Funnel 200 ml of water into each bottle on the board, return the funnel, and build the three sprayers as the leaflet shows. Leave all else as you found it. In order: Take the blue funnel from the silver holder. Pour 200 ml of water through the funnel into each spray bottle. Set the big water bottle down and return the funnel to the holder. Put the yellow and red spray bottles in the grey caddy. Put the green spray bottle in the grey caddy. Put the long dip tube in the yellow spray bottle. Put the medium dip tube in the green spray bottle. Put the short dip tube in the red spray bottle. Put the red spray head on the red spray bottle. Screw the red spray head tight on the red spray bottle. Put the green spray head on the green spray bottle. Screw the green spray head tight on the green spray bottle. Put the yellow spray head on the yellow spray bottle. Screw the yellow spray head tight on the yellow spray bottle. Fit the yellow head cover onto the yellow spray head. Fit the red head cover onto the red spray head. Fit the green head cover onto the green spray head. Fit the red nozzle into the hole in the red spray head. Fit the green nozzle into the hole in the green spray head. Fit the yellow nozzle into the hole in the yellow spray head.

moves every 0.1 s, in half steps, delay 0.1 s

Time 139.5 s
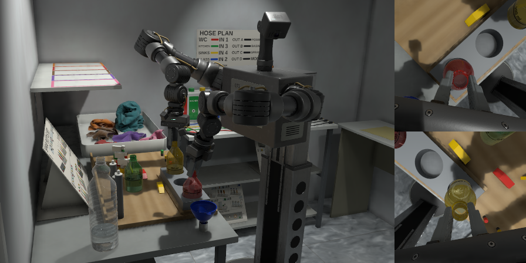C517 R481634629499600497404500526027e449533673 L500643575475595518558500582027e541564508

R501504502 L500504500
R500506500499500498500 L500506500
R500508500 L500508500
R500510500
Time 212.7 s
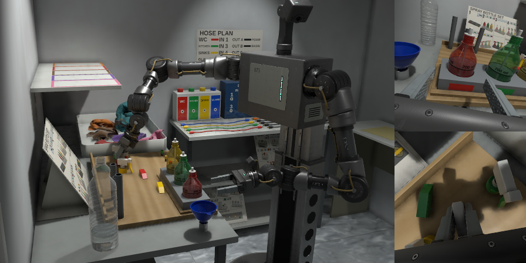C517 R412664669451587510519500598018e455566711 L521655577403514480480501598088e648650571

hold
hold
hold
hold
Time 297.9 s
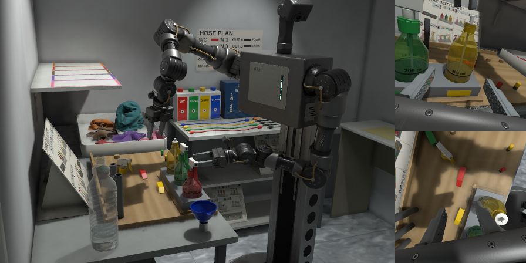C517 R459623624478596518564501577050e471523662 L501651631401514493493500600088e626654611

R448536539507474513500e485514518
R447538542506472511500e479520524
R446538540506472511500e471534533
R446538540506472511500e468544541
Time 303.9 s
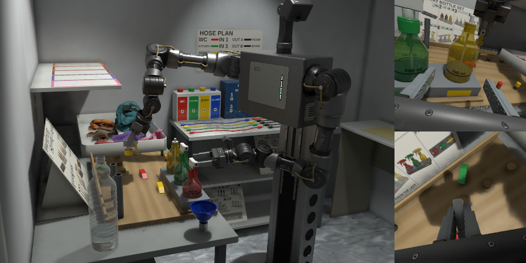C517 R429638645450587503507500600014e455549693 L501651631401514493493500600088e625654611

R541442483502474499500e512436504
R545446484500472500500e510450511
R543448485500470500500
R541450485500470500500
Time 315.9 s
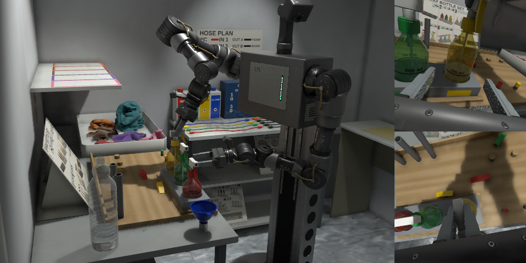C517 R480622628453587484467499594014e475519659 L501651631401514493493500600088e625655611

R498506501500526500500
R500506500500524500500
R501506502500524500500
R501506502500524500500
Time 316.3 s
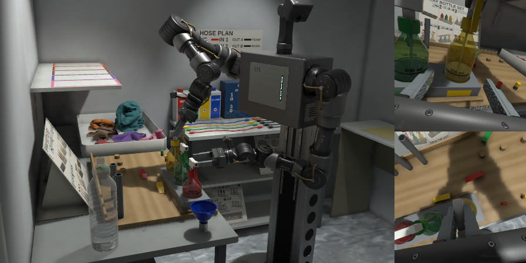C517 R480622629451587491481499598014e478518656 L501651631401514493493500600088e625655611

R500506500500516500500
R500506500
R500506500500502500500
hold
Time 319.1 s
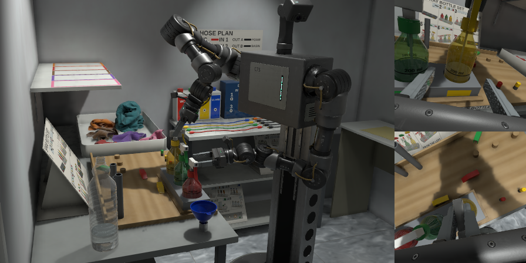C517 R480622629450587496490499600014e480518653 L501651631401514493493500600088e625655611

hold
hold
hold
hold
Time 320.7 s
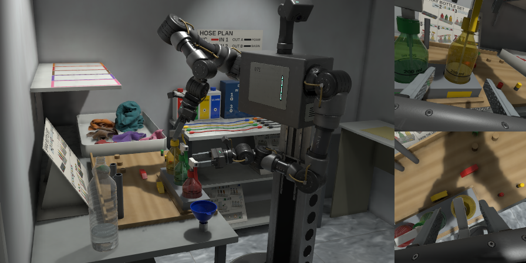C517 R480622629464593498490499600081e473518663 L499651631401514493493500600088e616655599

R503504501501500461500 L480500498
R504502501502500463500 L480500498
R506500500502500463500e475516555 L480500498
R504500501503496465500e480514545 L478500499
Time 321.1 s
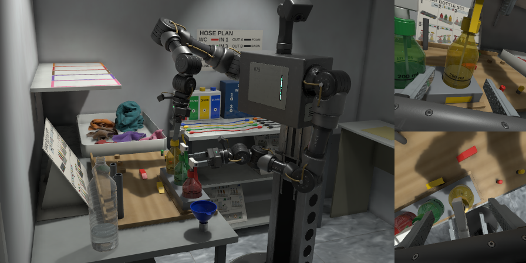C517 R481623629486599499490500599098e467521674 L496651630401514493492500600088e614655599

R503500501504462475500e488508527 L478500497
R500502500502420489500e497500510 L476500498
R502500499501396497500 L475502496
R502500499500388500500 L475502496
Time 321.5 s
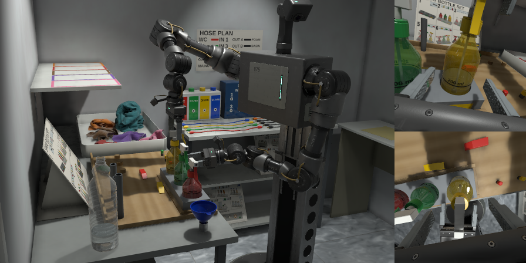C517 R481623629501600500456500590098e465523680 L491651630401514493493500600088e610654599

R500500500498388501500 L478502497
R498500501498388501500e506488498 L477502500
R498500501500388500500e509484495 L476500498
R500500500500388500500e508488493 L476500498
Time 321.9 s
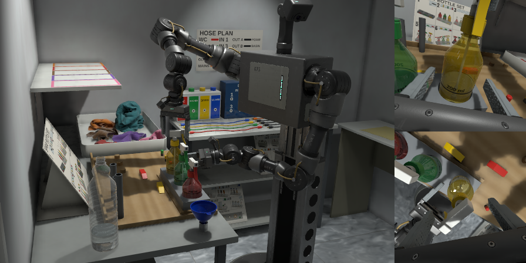C517 R481623629500600500405500532098e465521680 L486651629401514493493500600088e606653600

R502500499500388500500e506492498 L480500497
R500498500500388500500e499500503 L480500498
R500500500500388500500e493510505 L481500500
R500500500500390500500 L483502500
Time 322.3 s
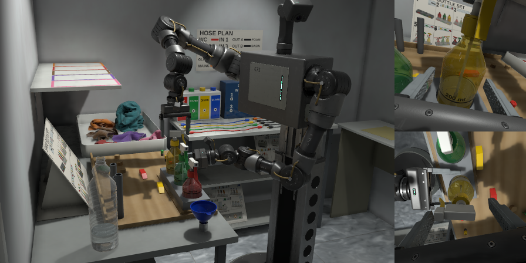C517 R481623629500600500411500455098e467520679 L481651629401514493493500600088e602653600

R500502500499388498500 L487502498e483496493
R500500500500388500500 L489500498e481496490
R501500497500390500500 L493500498e486496490
R500500500500394500500 L496500499
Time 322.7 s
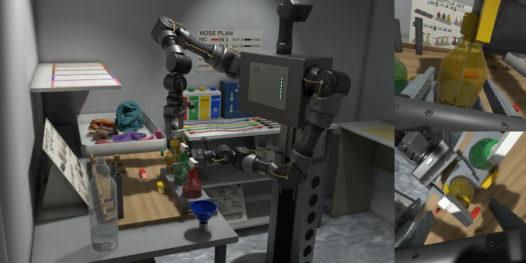C517 R481623629500600500477500403098e467519679 L478652629401514493493500600088e598651598

R500500500499428498500
R500500500499468498500
R500500500500494500500 L500500500
R500500500500500500460 L500500500500500500496
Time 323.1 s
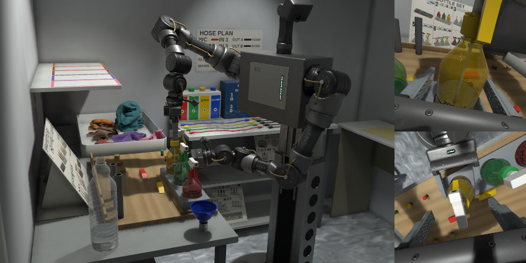C517 R481623629501600500510500401098e467519679 L478652629401514493493500600088e597651598

R502500499500502500460
R502500499500500500460
R501500502500500500460 L500500500500500500496
R501500502500500500460
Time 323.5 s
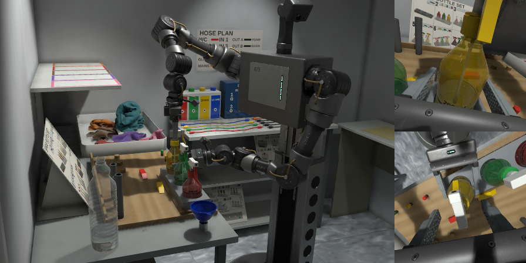C517 R481623629501600500510500401066e467519679 L478652629401514493493500600080e597651598

R500498500500500500460 L500500500500500500496
R500498500500500500460
R500500500500500500470 L502500499500500500496
R500500500
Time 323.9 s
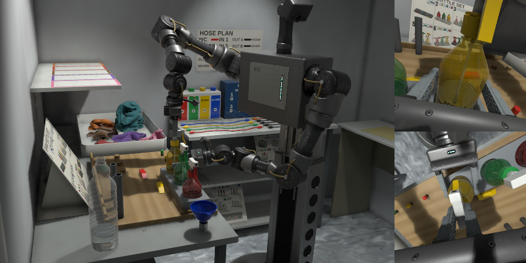C517 R481623629501600500510500400014e467519679 L478652629401514493493500600072e597651598

L500500500500500500496
hold
L499500498
hold
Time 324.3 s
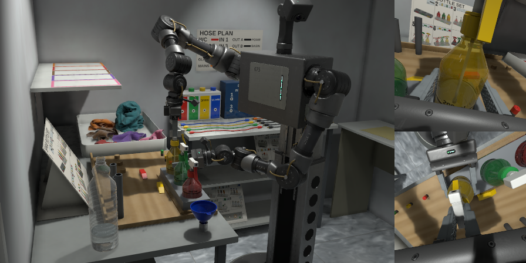C517 R481623629501600500510500400014e467519679 L478652629401514493493500600071e597651598

L499500498500500500496
hold
hold
R500500500501502502500
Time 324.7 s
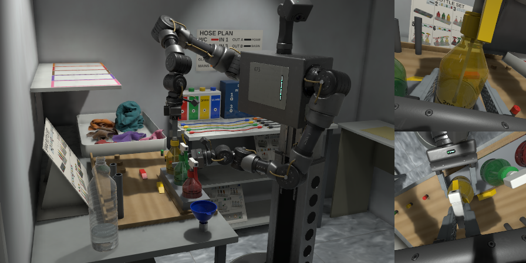C517 R481623629501600500510500400014e467519679 L478652629401514493493500600071e597651598

R500502500501524502500
R500506500500554500500
R501508502500574500500
R501508502500578500500
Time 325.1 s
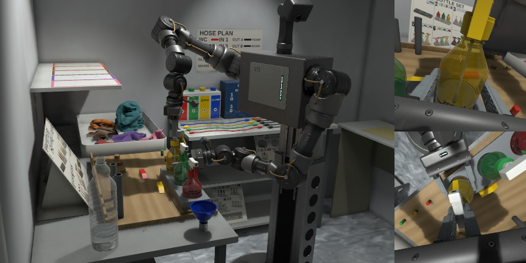C517 R481623629500600500479500402014e466520679 L478652629401514493493500600071e597651598

R499506503500578500500
R498506501502578499500
R501506502502578499500
R501506502503578501500
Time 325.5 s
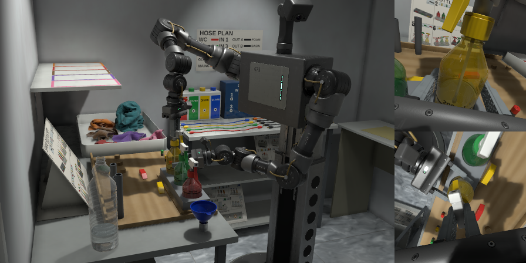C517 R481623629501600500432500427014e465522680 L478652629401514493493500600071e597651598

R501506502503578501500
R499506503502578499500
R499506503502578499500
R501506504502580499500
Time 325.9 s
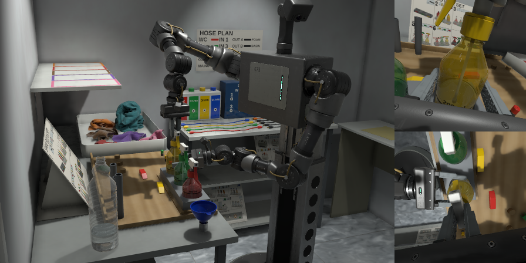C517 R481623629501600499404500473014e464525681 L478652629401514493493500600071e597651598

R501506504503578501500
R501506504502580499500
R501506502504580499500
R501506502504578499500
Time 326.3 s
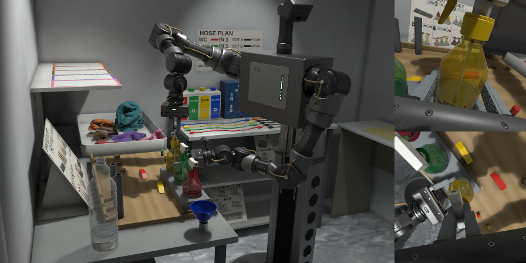C517 R481623629500600499404500527014e463527682 L478652629401514493493500600071e597651598

R501508504504578499500
R501506504502578499500
R501506504502578499500
R501506504504578499500
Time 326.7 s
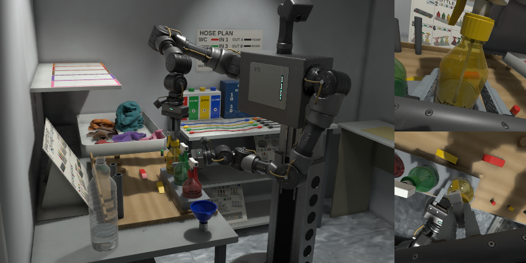C517 R481623629499600499426500568014e462528682 L478652629401514493493500600071e597651598

R501506502503578497500
R501508504503578497500
R503506503501580497500
R503506503501580497500
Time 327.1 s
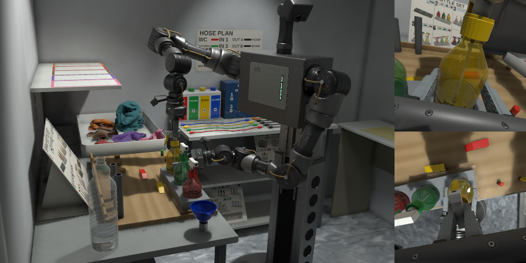C517 R481623629500600499472501596014e461530682 L478652629401514493493500600071e597651598

R503506501501578497500
R503506501503578497500
R503508501501578497500
R503506501501578497500
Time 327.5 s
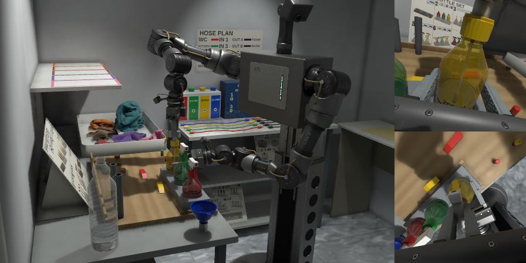C517 R481623629499600500526501596014e461532682 L478652629401514493493500600071e597651598

R503506501501578497500
R503506501501578497500
R503506501501578497500
R503506501501578497500
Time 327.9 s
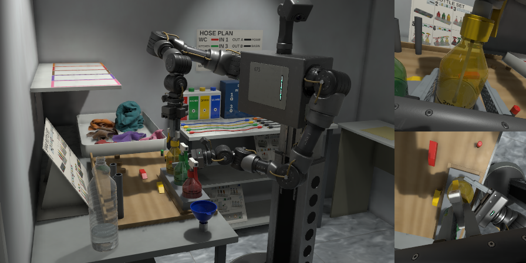C517 R481624629499600500572501569014e460534682 L478652629401514493493500600071e598651598

R503506501501578497500
R503506501499580498500
R501506502499580498500
R500506500499578498500
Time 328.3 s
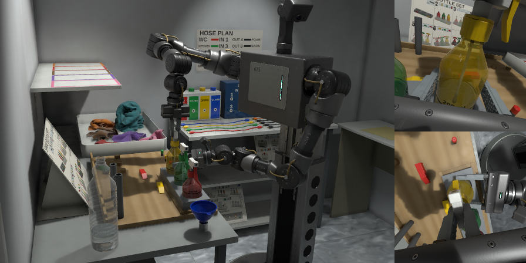C517 R481624629499600500598501522014e459536682 L478652629401514493493500600071e598651598

R500506500499578498500
R502506499499578498500
R500506500499580498500
R500506500499576498500
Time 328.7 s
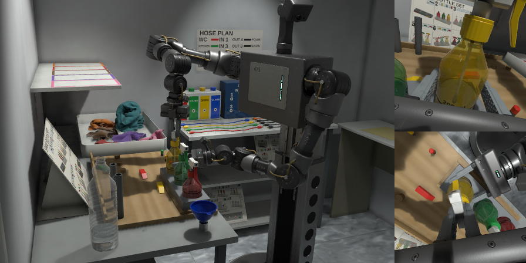C517 R481624629500600500592500462014e459539683 L478652629401514493493500600071e597651598

R500506500499554498500
R500506500500524500500
hold
R500506500500502500500
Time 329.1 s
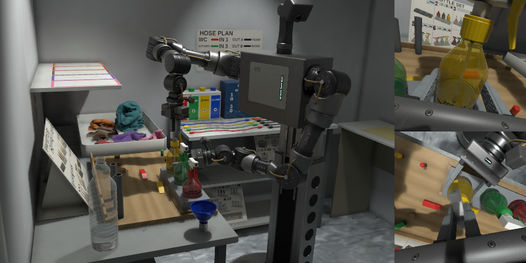C517 R481624629500600500581500441014e458540683 L478652629401514493493500600071e597651598

hold
hold
hold
hold
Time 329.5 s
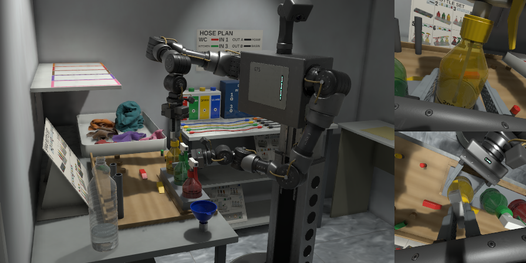C517 R481624629500600500580500440014e458540683 L478652629401514493493500600071e597651598

hold
hold
hold
hold
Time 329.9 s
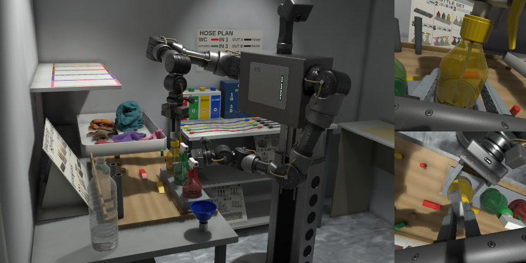C517 R481624629500600500580500440014e458540683 L478652629401514493493500600071e597651598

hold
hold
hold
hold
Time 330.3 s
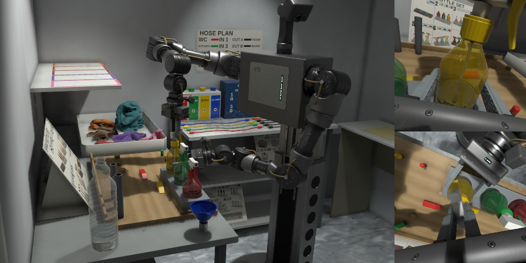C517 R481624629500600500580500440014e458540683 L478652629401514493493500600071e597651598

hold
hold
hold
hold
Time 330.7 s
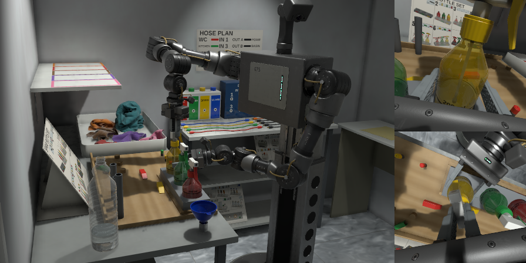C517 R481624629500600500580500440014e458540683 L478652629401514493493500600071e597651598

hold
hold
hold
hold
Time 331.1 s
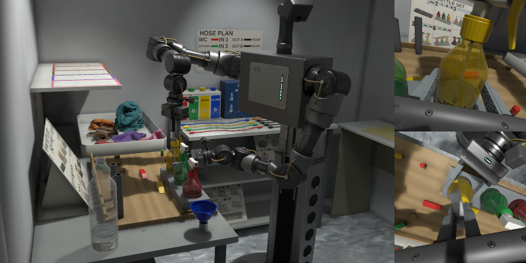C517 R481624629500600500580500440014e458540683 L478652629401514493493500600071e597651598

hold
hold
hold
hold
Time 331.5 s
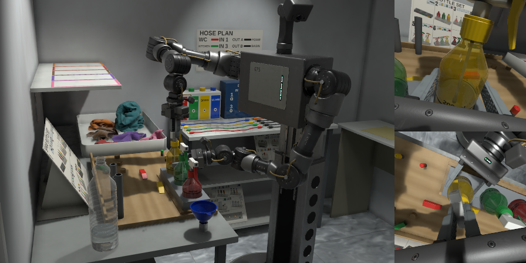C517 R481624629500600500580500440014e458540683 L478652629401514493493500600071e597651598

hold
hold
hold
hold
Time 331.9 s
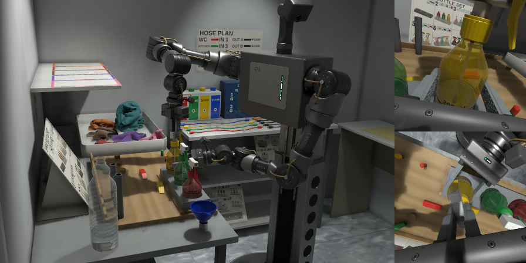C517 R481624629500600500580500440014e458540683 L478652629401514493493500600071e597651598

hold
hold
hold
hold
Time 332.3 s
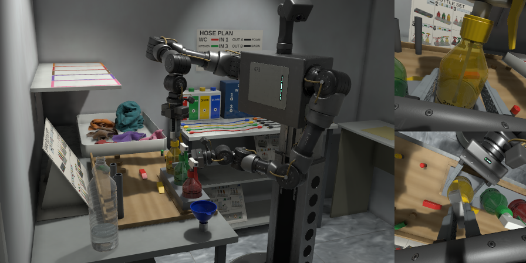C517 R481624629500600500580500440014e458540683 L478652629401514493493500600071e597651598

R501504502500500500540e502492499
R500502500500492500540e506478498
R502502499500456500540e513454495
R501500497500416500540e515456495
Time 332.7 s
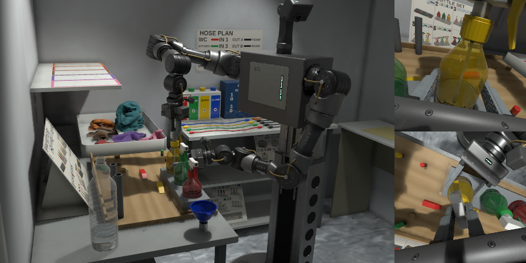C517 R481624629500600500586500450035e460536682 L478652629401514493493500600071e597651598

R499496498500392500540e509470497
R500498500499388498540e504486499
R498498501500388500539e502488499
R500500500500388500500e504490499
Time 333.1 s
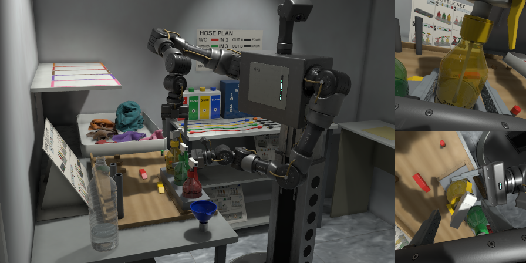C517 R481624629501600500599499514081e461531682 L478652628401514493493500600071e597651598

R500498500500388500500e504490499
R500498500500390500500e504490501
R500498500498388501500e504490499
R500500500500388500500e504490499
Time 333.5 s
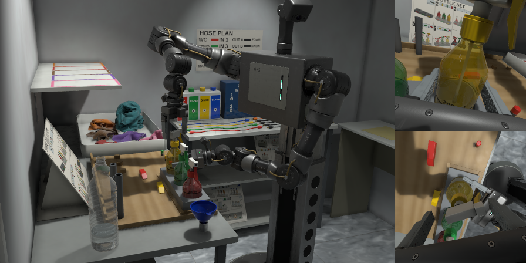C517 R481624629500600500552500585098e462529681 L478652628401514493493500600071e597652598

R500498500500388500500e503490497
R502500499500388500500e500502500
R502500499499388498500e498502501
R500502500499388498500e500498500
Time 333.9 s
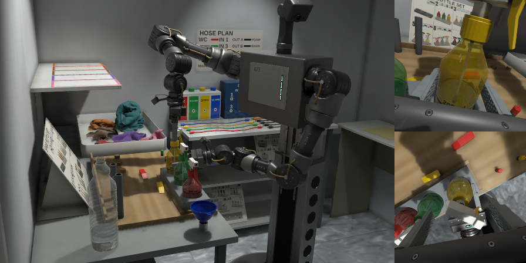C517 R481623629500600500476500597098e462528681 L478652629401514493493500600071e597651598

R500500500500390500500
R500500500498396501500
R500500500500432500500
R500500500500472500500
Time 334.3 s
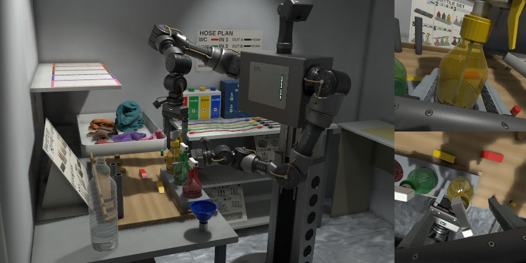C517 R481623629500600500423500564098e463527681 L478652629401514493493500600071e597651598

R500500500
R500500500500500500460
R500498500500500500460
R500500500500500500460
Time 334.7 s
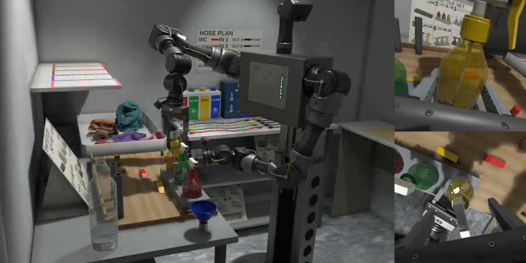C517 R481623629500600500419500559090e463527681 L478652629401514493493500600071e597651598

R500500500500500500460
R500500500500502500460
R500500500500500500460
R500500500500500500460
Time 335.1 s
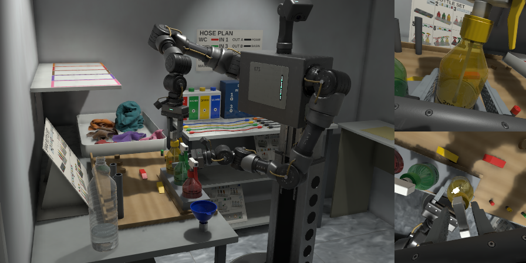C517 R481623629500600500420500560032e463527681 L478652629401514493493500600071e597651598

hold
hold
hold
hold
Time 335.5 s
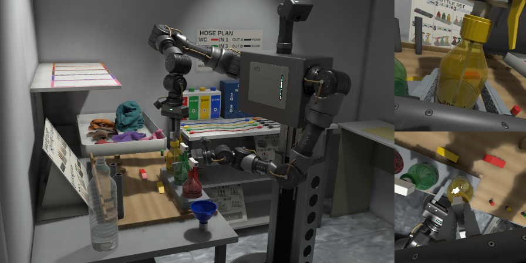C517 R481623629500600500420500559014e463527681 L478652629401514493493500600071e597651598

hold
R500500500500502500500
R500502500500522500500
R500504500500546500500
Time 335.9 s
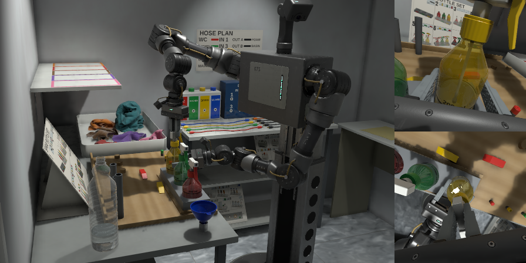C517 R481624629500600500420500561014e463527681 L478652629401514493493500600071e597651598

R500506500500562500500
R500506500500568500500
R500506500500570500500
R500506500500570500500
